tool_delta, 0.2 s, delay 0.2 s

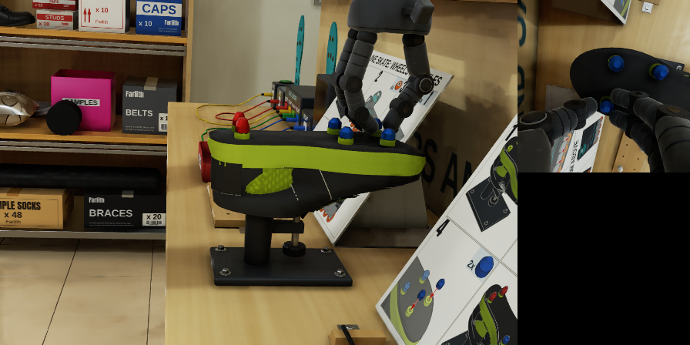R 171 150 884, 0 100 0, -96 0 -27, 15, tips 0 -20 177, 15 18 178, -15 18 178. Base. Camera 359, 2 26 97, 100 -7 0

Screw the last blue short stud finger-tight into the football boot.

R498501500500500410499t500501501i500499500m500499500 B500500500
